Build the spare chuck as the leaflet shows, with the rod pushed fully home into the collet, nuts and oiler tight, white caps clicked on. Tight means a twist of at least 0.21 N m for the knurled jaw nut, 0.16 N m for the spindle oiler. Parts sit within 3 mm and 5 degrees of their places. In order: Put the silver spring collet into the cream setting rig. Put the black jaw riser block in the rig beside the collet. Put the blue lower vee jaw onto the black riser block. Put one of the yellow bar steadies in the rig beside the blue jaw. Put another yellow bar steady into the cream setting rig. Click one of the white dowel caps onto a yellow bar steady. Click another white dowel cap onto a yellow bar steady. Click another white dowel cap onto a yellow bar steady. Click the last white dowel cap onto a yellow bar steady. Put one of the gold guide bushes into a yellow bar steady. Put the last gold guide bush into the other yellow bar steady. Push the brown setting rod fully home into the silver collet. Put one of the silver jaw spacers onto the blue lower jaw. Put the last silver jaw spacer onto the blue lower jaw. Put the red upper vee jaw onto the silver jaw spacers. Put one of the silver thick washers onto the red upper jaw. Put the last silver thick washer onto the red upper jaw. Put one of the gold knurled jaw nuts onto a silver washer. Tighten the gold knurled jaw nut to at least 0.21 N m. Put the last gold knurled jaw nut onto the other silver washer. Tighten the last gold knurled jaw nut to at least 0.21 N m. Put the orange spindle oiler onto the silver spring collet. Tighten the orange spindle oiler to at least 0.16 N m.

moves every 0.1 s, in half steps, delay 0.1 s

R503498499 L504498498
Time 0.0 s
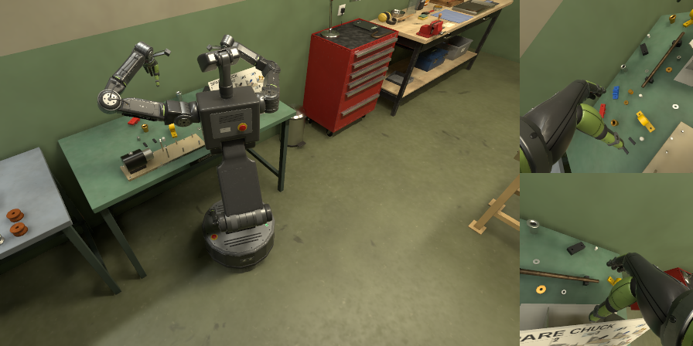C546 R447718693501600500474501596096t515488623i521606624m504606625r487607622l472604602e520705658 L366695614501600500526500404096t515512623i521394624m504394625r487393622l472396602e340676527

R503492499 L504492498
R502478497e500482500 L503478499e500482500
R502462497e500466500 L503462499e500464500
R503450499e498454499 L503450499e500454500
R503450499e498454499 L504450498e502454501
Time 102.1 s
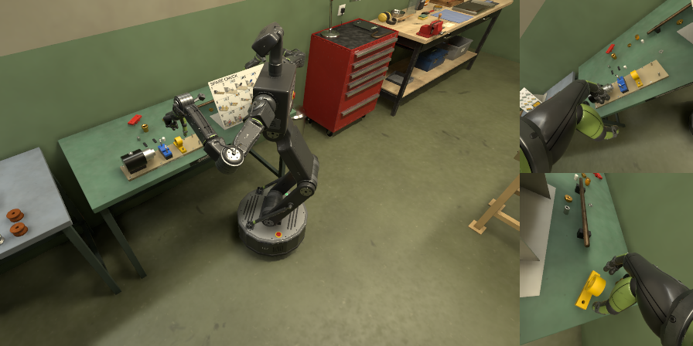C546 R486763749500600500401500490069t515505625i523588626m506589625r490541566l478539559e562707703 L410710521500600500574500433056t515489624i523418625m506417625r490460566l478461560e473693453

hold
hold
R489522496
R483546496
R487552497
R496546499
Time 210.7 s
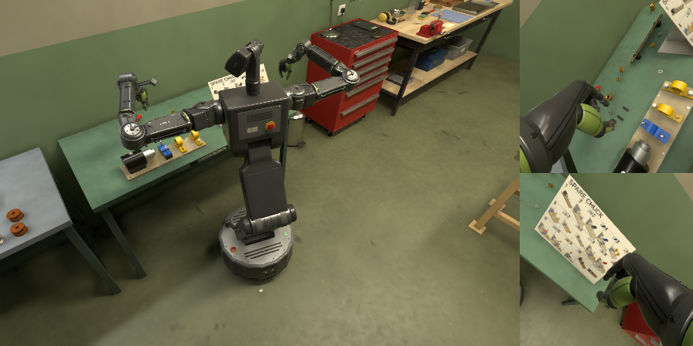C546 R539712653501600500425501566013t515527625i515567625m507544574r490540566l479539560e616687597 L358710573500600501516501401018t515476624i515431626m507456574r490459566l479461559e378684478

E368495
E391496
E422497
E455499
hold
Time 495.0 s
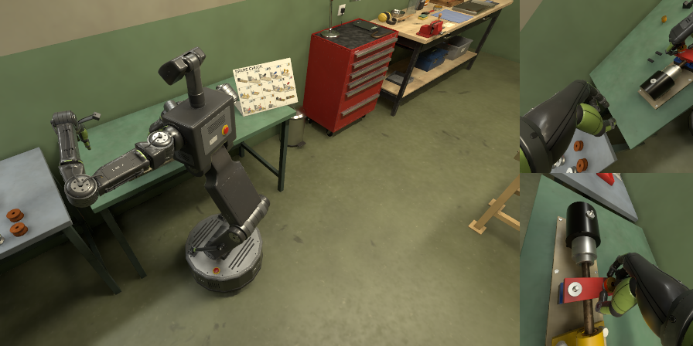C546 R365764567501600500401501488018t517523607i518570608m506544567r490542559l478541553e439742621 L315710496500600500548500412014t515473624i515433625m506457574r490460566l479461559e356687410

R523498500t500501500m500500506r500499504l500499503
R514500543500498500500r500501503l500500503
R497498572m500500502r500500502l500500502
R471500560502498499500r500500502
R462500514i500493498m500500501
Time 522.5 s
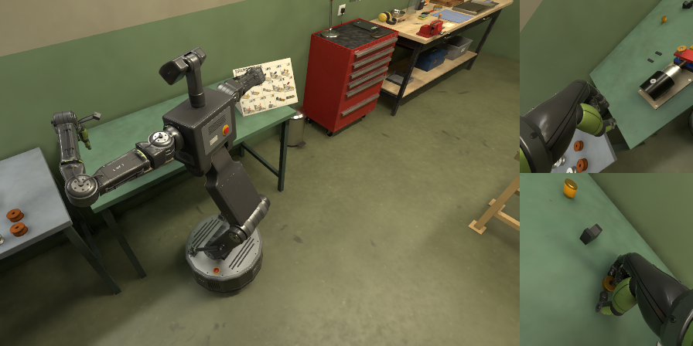C546 R420789679500600500419500559018t517523606i517569608m506544574r490540566l478539559e498702635 L316710497500600500548500412014t515473624i515433625m506457574r490460566l479461559e355687410

Rt500502500i500495500
Rt500503500i500495500
R502498499t500504500i499500500
Rt500502499i501497499
Rt500505498i501494497m500500497r500500497l501501498
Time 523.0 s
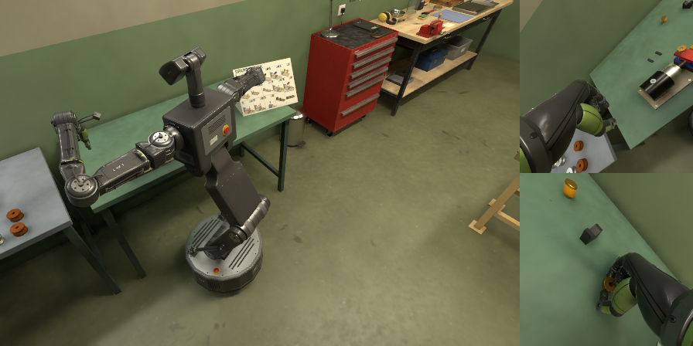C546 R420789679500600500419500559014t517525607i517566608m507544574r490540566l478539559e498702635 L316710496500600500548500412014t515473624i515433625m506457574r490460566l479461559e355687410

R502498499t501508497i502490496
Rm500500497r500500497l501501497
Rt500506498i501493497m500500497r500500497
Rt500503499i500495499m500500497l500500498
Rm500500497r500500497l500500498
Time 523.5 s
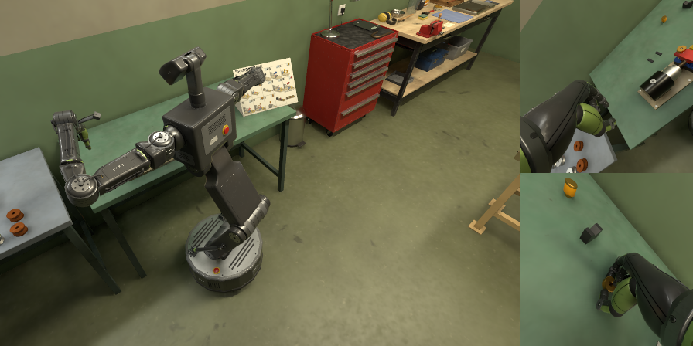C546 R420789679500600500419500559013t517527606i517565608m507544569r490540561l479540556e498702635 L316709497500600500548500412014t515473624i515433625m506457574r490460566l479461559e355687410

R501492497m500500497l500500498
R500466496500498500500m500500497r500501497l500501498
R497436490501496502500
R489418467501490502500i501493497m500501498l500501498
R481416441500484500500t500504498m500501498r499501499
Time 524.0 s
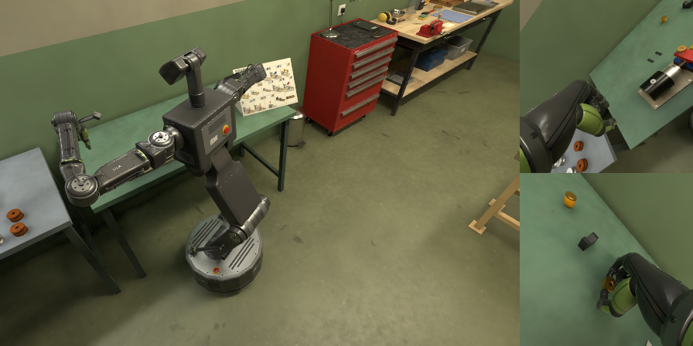C546 R419778676499600500417499556013t517527607i517566608m507544565r491541558l479541553e500693635 L316709497500600500548500412014t515473624i515433625m506457574r490460566l479461559e355687410

R477418430500480500500t500505498i502492496m500501498r499501499l500501498
R474422427500478500500t500506498i502491496
R474424427500476500500t500507497i502490495r500501499
R473426425498476501500t500508496i501489495
R472434419497476499500r500501499
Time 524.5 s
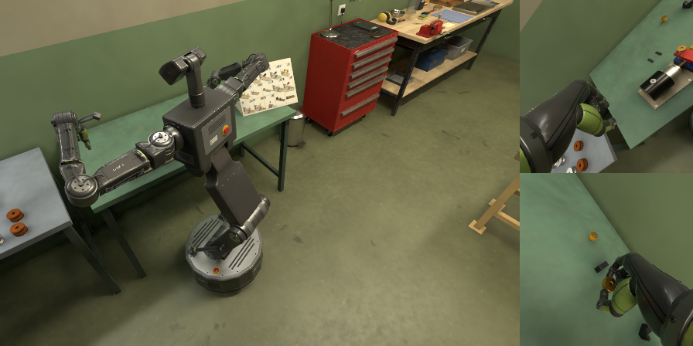C546 R412757656499600501408499538013t517527606i518565608m507545563r490542556l478542551e503679632 L316710497500600500548500412014t515473624i515433625m506457574r490460566l479461559e355687410

R470446411499474498500
R467462406500472500500t500508497i502490496
R464474402498470501500
R463486401498468501500
R463496401500468500500
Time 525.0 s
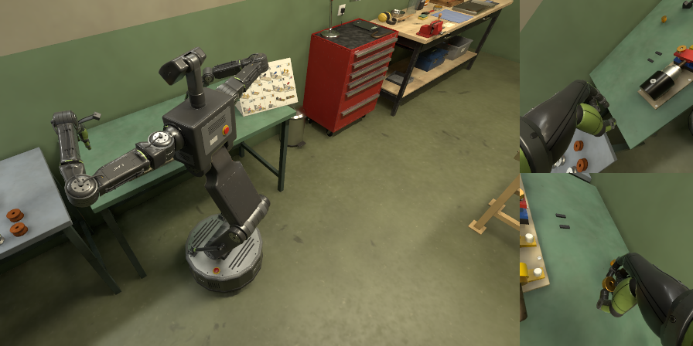C546 R403748631500600500401500512013t517527607i518565608m507545563r490543556l478542551e501685634 L316710496500600500548500412014t515473624i515433625m506457574r490460566l479461559e355687410

R464500402500466500500
R465498404500464500500
R468498407500464500500
R469498414500464500500
R470500415499464498500
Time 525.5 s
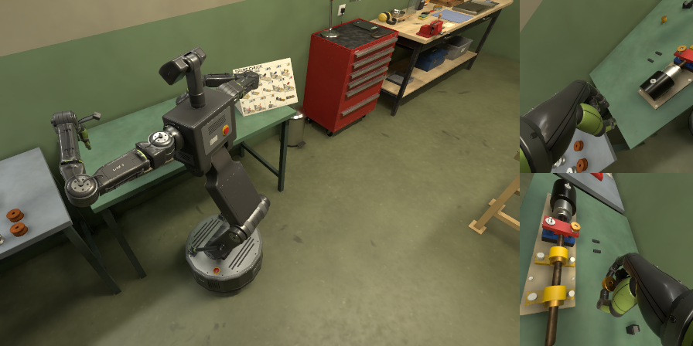C546 R393748605500600501402500478013t517527607i518565608m507545563r490543556l478542551e486713637 L316710496500600500548500412014t515473624i515433625m506457574r490460566l479461559e355687410

R471500413500464500500
R469506409498464501500
R465512404500466500500
R466518401500472500500
R467524403500478500500
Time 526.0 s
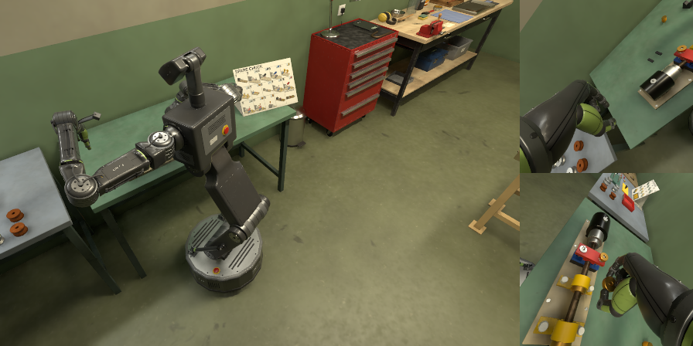C546 R383751580500600500414500449013t517527607i518565608m507545563r490543556l478542551e460731634 L315710496500600500548500412014t515473624i515433625m506457574r490460566l479461559e355687410

R468528405500482500500
R469530406498484501500
R474526422499488503500
R481520441501492502500
R491510470500496500500
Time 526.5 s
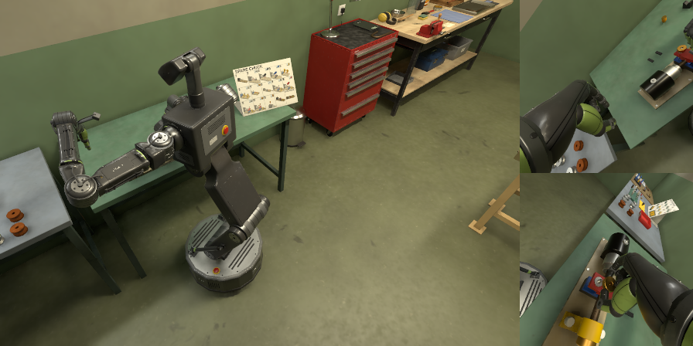C546 R375759556500600501422500437013t517527607i518565608m507545563r490543556l478542551e441741623 L315710496500600500548500412014t515473624i515433625m506457574r490460566l479461559e355687410

R499502491498498501500
hold
hold
hold
hold
hold
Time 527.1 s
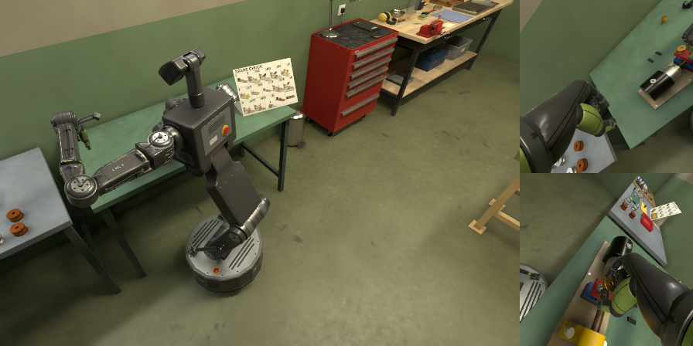C546 R375759556499600500422500437013t517527607i518565608m507545563r490543556l478542551e440742622 L315710496500600500548500412014t515473624i515433625m506457574r490460566l479461559e355687410

hold
R504498502
R505498504
hold
hold
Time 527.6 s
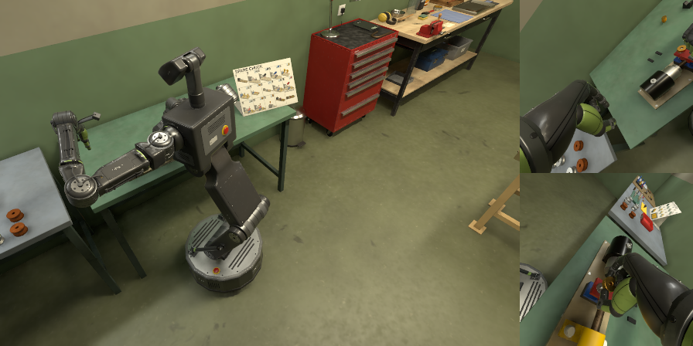C546 R375759556499600500422500437013t517527607i518565608m507545563r490543556l478542551e441742622 L315710496500600500548500412014t515473624i515433625m506457574r490460566l479461559e355687410

hold
R503500501
R502504503
R502508503
R504508502
R504506502t502507497
R503506501
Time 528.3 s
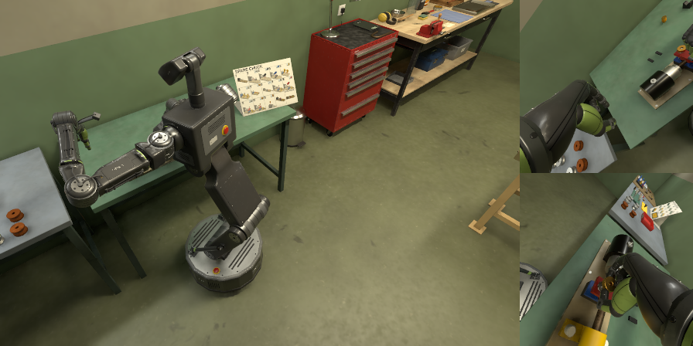C546 R375761557500600500422500437013t517527607i518565608m507545563r490543556l478542551e442742622 L315710496500600500548500412014t515473624i515433625m506457574r490460566l479461559e355687410

R503508501
R503508501
R503510501
R503494501
hold
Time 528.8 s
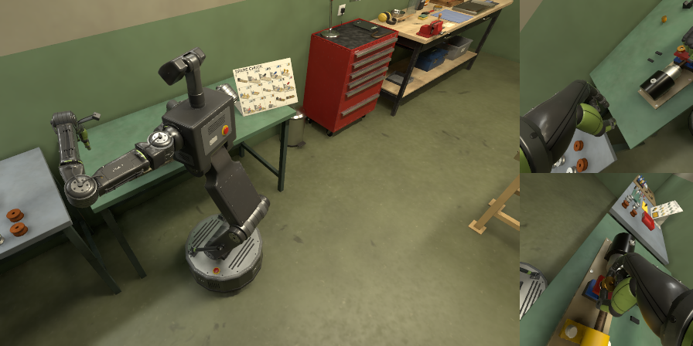C546 R375764557500600500422500437013t518527606i518565608m507545563r490543556l478542551e443743622 L315710496500600500548500412014t515473624i515433625m506457574r490460566l479461559e355687410

hold
hold
hold
hold
hold
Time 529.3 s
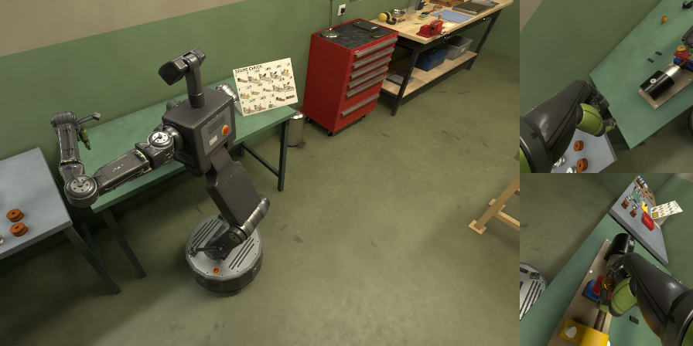C546 R375763557499600500422500437013t519527606i518565608m507545563r490543556l478542551e443742622 L316710496500600500548500412014t515473624i515433625m506457574r490460566l479461559e355687410

R501498502500500496500
R501500502
R501504502
R503506501t499507497i502489494
R503504501
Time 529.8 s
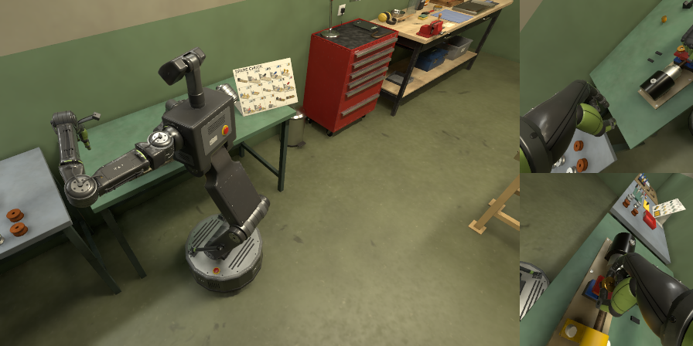C546 R375763557502600500422501437013t519527606i518565608m507545563r490543556l478542551e442743622 L315710496500600500548500412014t515473624i515433625m506457574r490460566l479461559e355687410

hold
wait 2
R503498501
R504500500
R504502500
R504504500
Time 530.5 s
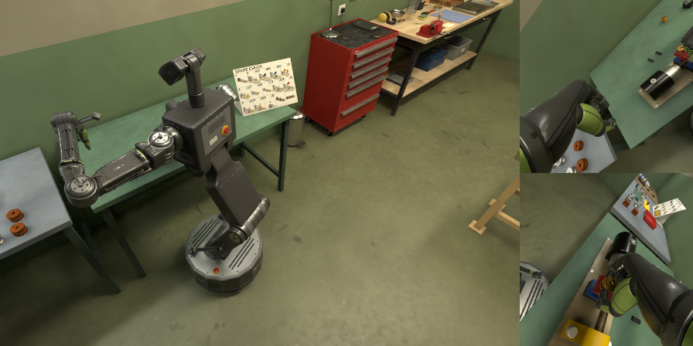C546 R375764557501600500422501437012t518527606i518565608m507545563r490543556l478542551e443743622 L315710496500600500548500412014t515473624i515433625m506457574r490460566l479461559e355687410

R503498501
hold
hold
hold
hold
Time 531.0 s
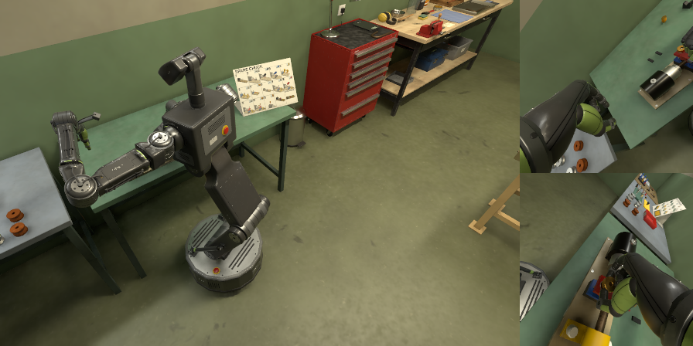C546 R375764557502600500422501437012t518527606i518565607m507545563r490543556l478542551e442743622 L315710496500600500548500412014t515473624i515433625m506457574r490460566l479461559e355687410

Ri501490496
hold
R503498501500512500500
R503498501500526500500
R503498501500534500500
R503500501500536500500
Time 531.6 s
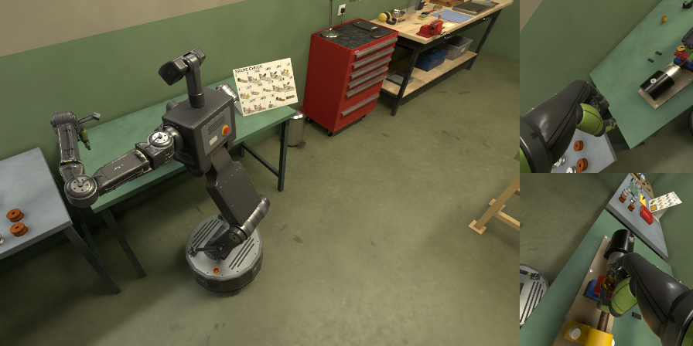C546 R375764557502600500415501447012t518527606i517565608m507545563r490543556l478542551e443745620 L315710496500600500548500412014t515473624i515433625m506457574r490460566l479461559e355687410

R503500501500536500500
R504500502500536500500
R504500502500536500500
R504500502500536500500
R504500502502524499500
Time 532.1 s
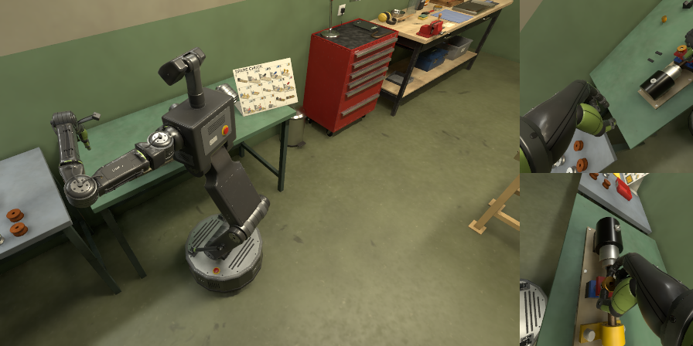C546 R375764557502600499402501483012t518528606i518565608m507545563r490543556l478542551e442750614 L315710496500600500548500412014t515473624i515433625m506457574r490460566l479461559e355687410

R505500501502510499500
hold
hold
R503498501500500500500
hold
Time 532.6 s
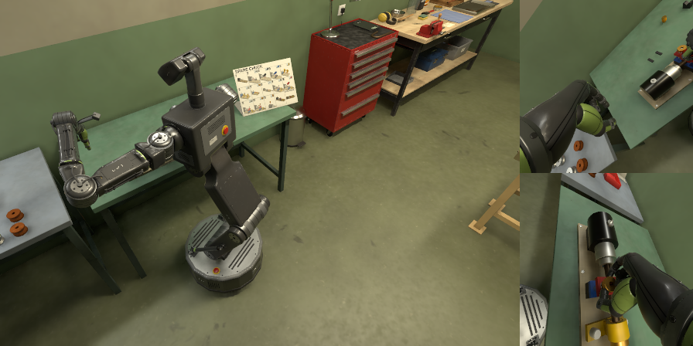C546 R375764557502600499401502488012t518528606i518565608m507545563r490543556l478542551e441750613 L315710496500600500548500412014t515473624i515433625m506457574r490460566l479461559e355687410

hold
hold
R503498501
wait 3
Rt500506498i502491496
Rt500502499i501496499
Rt500499500i500501500
Rt500497500i499503500
Rt499496501i499503500
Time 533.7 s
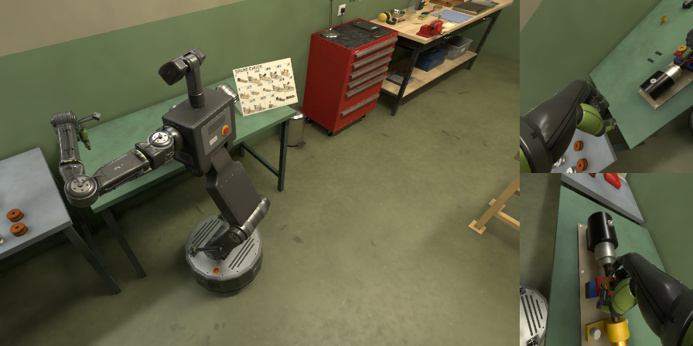C546 R375764557502600499401502488015t518526607i518567608m507545563r490543556l478542551e440750613 L315710496500600500548500412014t515473624i515433625m506457574r490460566l479461559e355687410

hold
Rt500499500i500502500m500500501r500500501
Rt500500499m500499505r500499502l500499501
Rm500498507r500498506l501498505
R507498489m500499507r500499504l500498504
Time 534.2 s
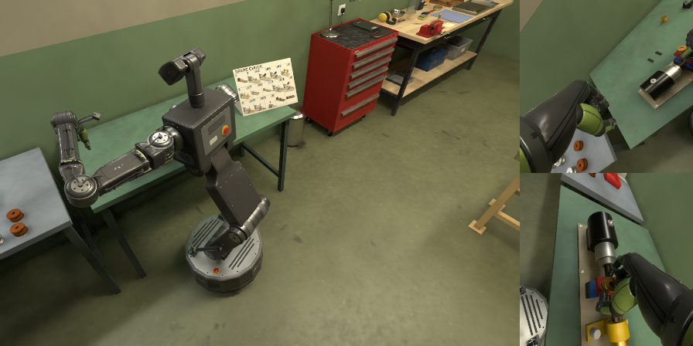C546 R375764557502600499401502488018t517524607i517570608m507544568r490541559l478541553e440750613 L315710496500600500548500412014t515473624i515433625m506457574r490460566l479461559e355687410

R511498475500498500500m500500506l501499506
R518498480r500498503l500499504
R525498494500498500500r500498504l501499504
R518500534500498500500l500500502
R500500570500496500500r500500502
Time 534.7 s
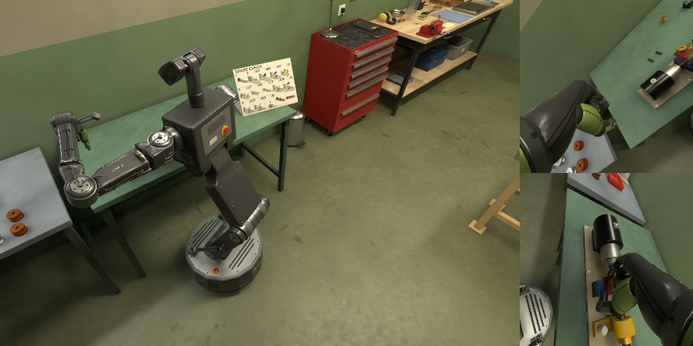C546 R378764555502600499401502485019t517524606i518572608m507544574r490539565l479539559e443751613 L315710496500600500548500412014t515473624i515433625m506457574r490460566l479461559e355687410

R475500564i499498499r500501501
R460502531500500500500i500491498r500501501
R472500473i500497499
R499498428500498500500m500500501
R528496439
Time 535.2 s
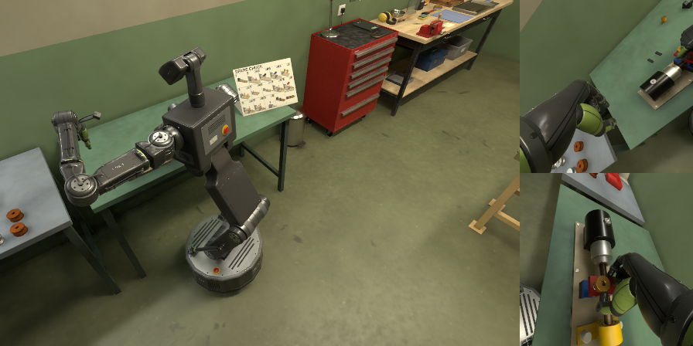C546 R374764554502600499401502483020t515522607i517569607m507544574r490540566l478539560e439750612 L316709497500600500548500412014t515473624i515433625m506457574r490460566l479461559e355687410

R544496476499498503500t504504499
R531500532500498500500
R504500572500496500500
R475500564t500499500
R460502531t500499500
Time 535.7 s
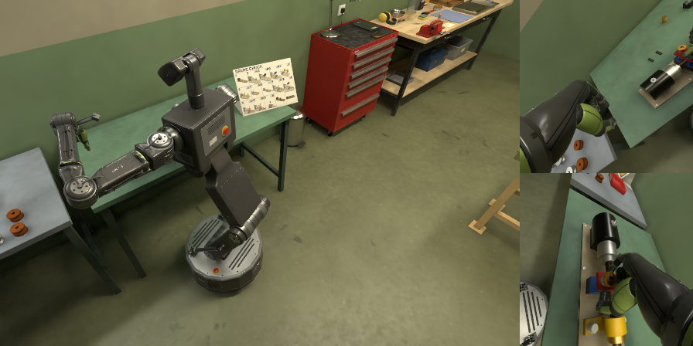C546 R374764562502600500402502481018t517524606i517571608m507544575r490540566l478539560e446748618 L315710496500600500548500412014t515473624i515433625m506457574r490460566l479461559e355687410

R474498472498498501500
R501496427
R531496439500498500500
R545496478501498502500t503505499
R531500535500498500500t501502500
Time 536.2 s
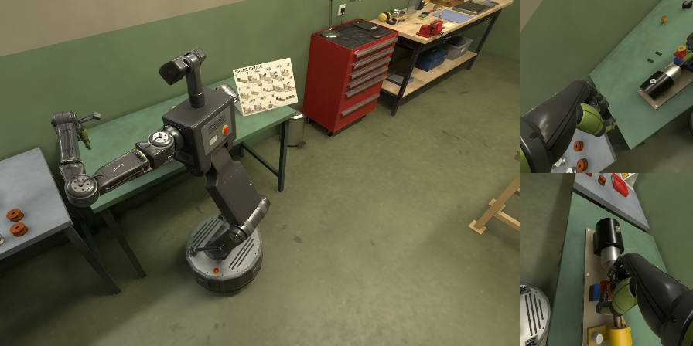C546 R377764553502600500402502479018t517523606i517570607m507544575r490540566l478539560e441751612 L315710496500600500548500412014t515473624i515433625m506457574r490460566l479461559e356687410

R502500573500498500500e546468554
R473500563500498500500
R459502529
R475500471500498500500
R503496428
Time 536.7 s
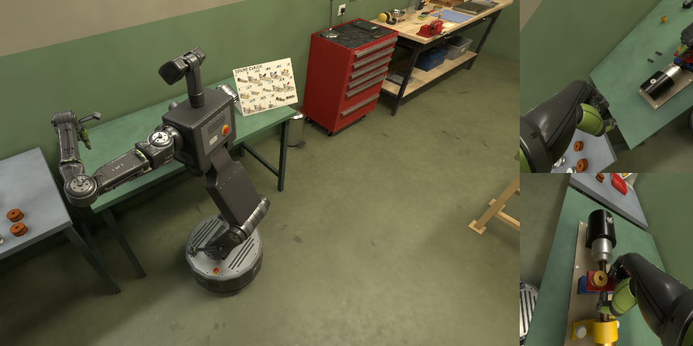C546 R372765559503600500403503476019t514522607i517570607m507544575r490540566l478539560e441747617 L315710497500600500548500412014t515473624i515433625m506457574r490460566l479461559e355687410

R534496440500496500500
R547496477
R528500535500498500500
R498500574
R470500562500498500500
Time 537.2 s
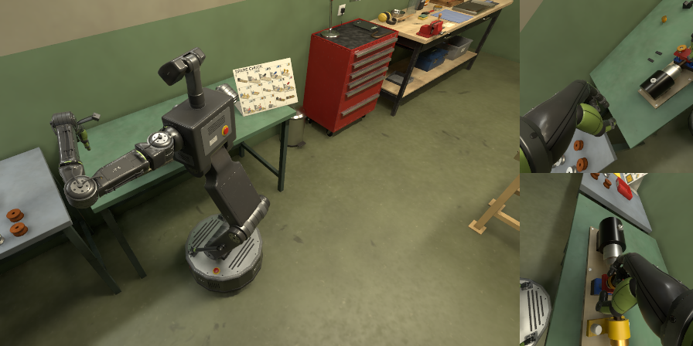C546 R376764561502600500404502473020t517524607i517575609m507544575r490540566l478539560e446747618 L315710495500600501548500413014t515473624i515433625m506457574r490460566l479461559e355687409

R458502527
R476498468
R508498428501498502500
R537496441
R548496478500498500500
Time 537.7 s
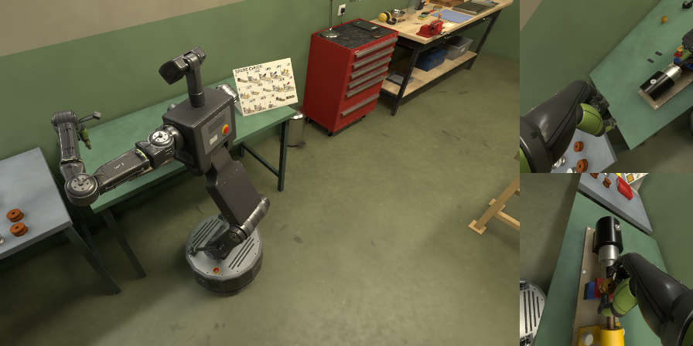C546 R377764553502600499404501472018t517523607i517570607m507544575r490540566l478539560e440749614 L316710496500600500548500412014t515473624i515433625m506457574r490460566l479461559e356687410

R526500536502498499500
R495500573500496500500
R487500568
R498502543
R504498511498502501500i500495499
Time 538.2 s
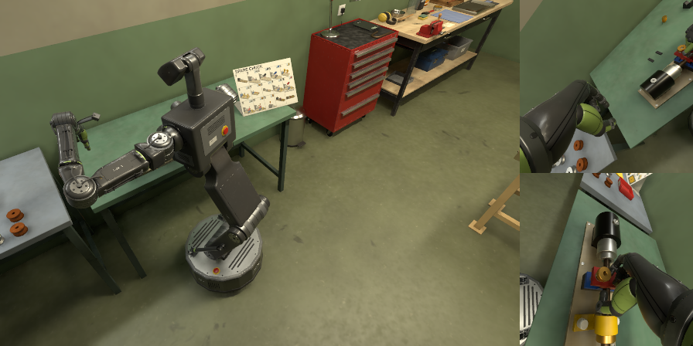C546 R377764564502600500405502470018t517524607i517570608m507544575r490540566l478539560e448745622 L315710497500600500548500412014t515473624i515433625m506457574r490460566l479461559e355687410

Ri500499500
R500496493
R480498486i500501500
R458498476
R474496453500498500500
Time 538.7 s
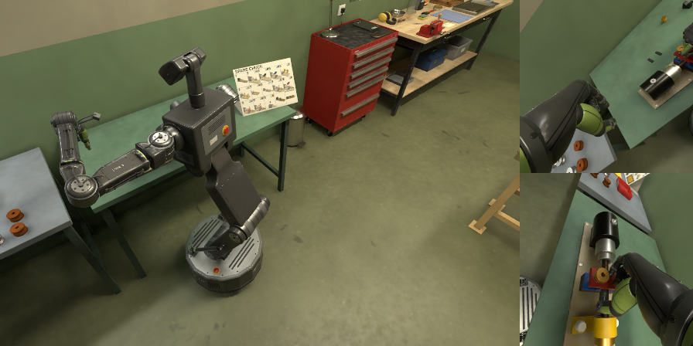C546 R372764561502600500405502470017t517524607i517570607m507544575r490540566l478539560e443746619 L315710496500600500548500412014t515473624i515433625m506457574r490460566l479461559e356687410

R510496431
R537496441498496504500
R546498472t508504498
R525500529502498499500
R493498570
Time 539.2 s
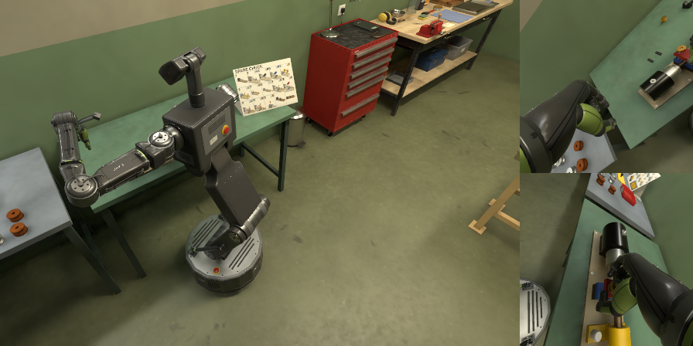C546 R378764554501600500405501468017t517524606i517570607m507544575r490540566l478539560e443748617 L315710495500600500548500412014t515473624i515433625m506457574r490460566l479461559e356687409

R469498556500498500500t500499500
R457500521500498500500
R478500464
R513498429500498500500
R540496438498496501500t503501500
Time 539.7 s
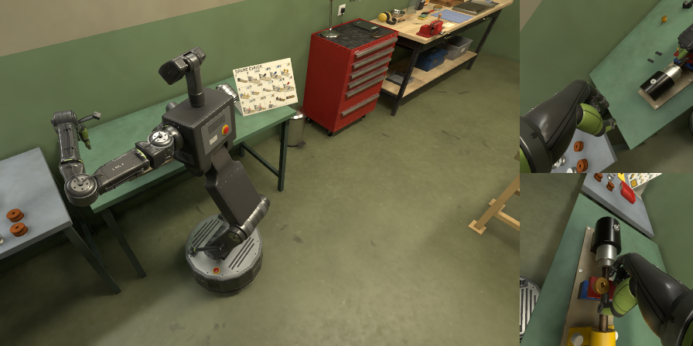C546 R374764554502600499406501465021t513521607i517570607m507544575r490540566l478539560e439747616 L316709498500600500548500412014t515473624i515433625m506457574r490460566l479461559e355687410

R549496473t508504499
R524500532502498499500
R490500569t500501500
R463500555498498501500e503474528
R456500520
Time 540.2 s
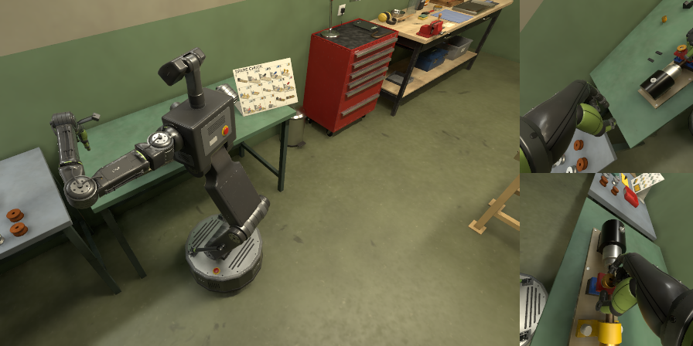C546 R374764561502600499407501463018t517524607i517571608m507544575r490540566l478539560e445744621 L315710496500600500548500412014t515473624i515433625m506457574r490460566l479461559e355687410

R481498465500498500500
R515498428
R542496442499496503500
R550496474t508504498
R521500531502498499500t503502499
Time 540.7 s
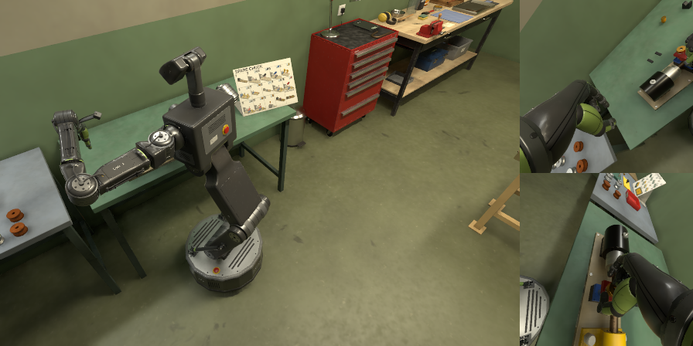C546 R378764552501600499408501461018t516524607i517570607m507544575r490540566l478539560e442747617 L316709496500600500548500412014t515473624i515433625m506457574r490460566l479461559e356687410

R486500569t501500500
R462500553500498500500
R456500517500498500500
R482498462
R518496429500498500500
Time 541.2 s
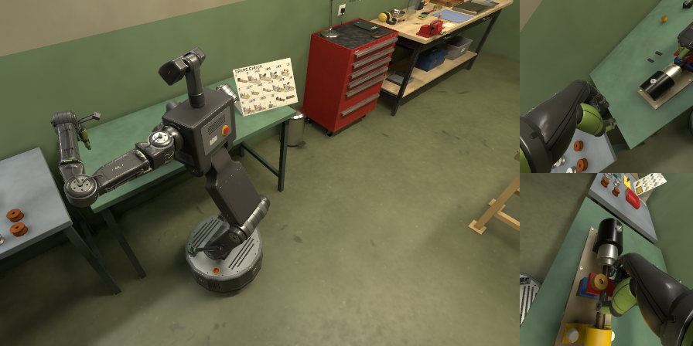C546 R371764558502600500409502459020t510522607i517570608m507544575r490540566l478539560e440744620 L315710497500600500548500412014t515473624i515433625m506457574r490460566l479461559e355687410

R545496443498496501500
R549496477t508504498
R521500534
R485500568500498500500
R460500550500496500500
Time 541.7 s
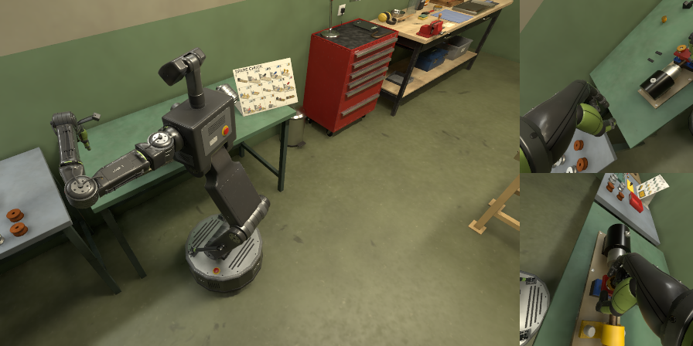C546 R376764558501600499410501456019t517524606i517574608m507544575r490540566l478539560e445744622 L315710495500600501548500412014t515473624i515433625m506457574r490460566l479461559e356687409

R455500515
R482498462500498500500t500499501
R520498429
R546496444498496501500t503502500
R547498476t508504499
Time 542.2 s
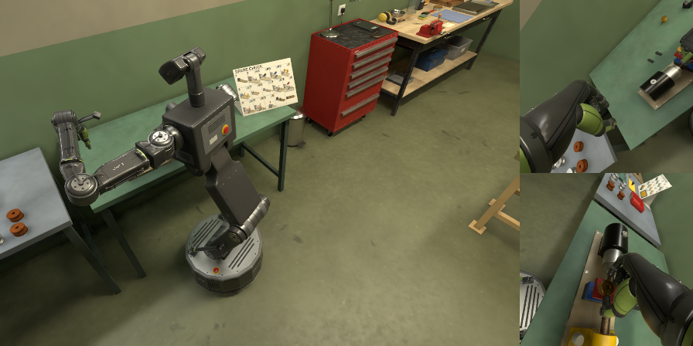C546 R376764553501600499411501454020t515522607i517570607m507544575r490540566l478539560e440746618 L316709497500600500548500412014t515473624i515433625m506457574r490460566l479461559e356687410

R515500533t503502499
R484500563500498500500t501501500
R479500555
R492500530
Ri500498500
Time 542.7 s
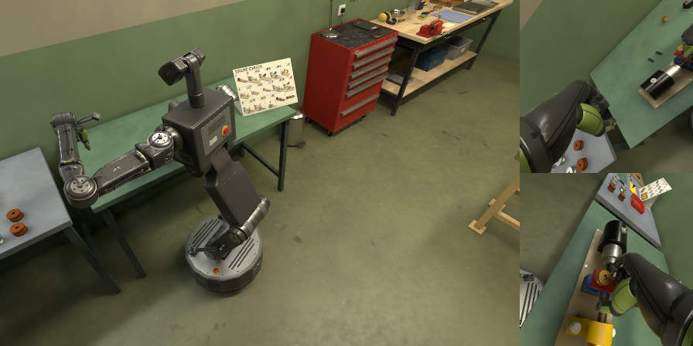C546 R374765562502600499412501453017t517524607i517570608m507544575r490540566l478539560e446742624 L315710497500600500548500412014t515473624i515433625m506457574r490460566l479461559e355687410

hold
hold
hold
hold
R502498499
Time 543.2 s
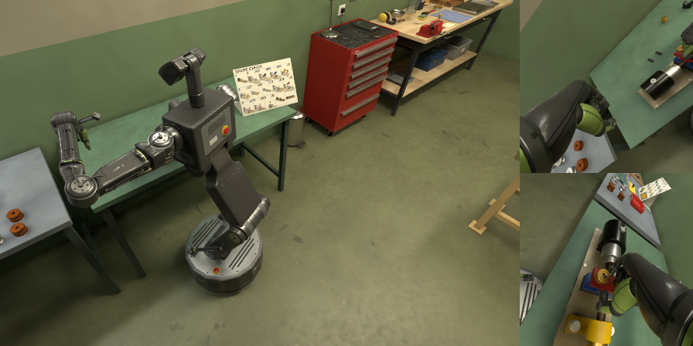C546 R375764562502600500412501453017t517524607i517570608m507544575r490540566l478539560e446742624 L315710496500600500548500412014t515473624i515433625m506457574r490460566l479461559e355687410

hold
hold
R487500494500498500500
R476500484500496500500
R497500460
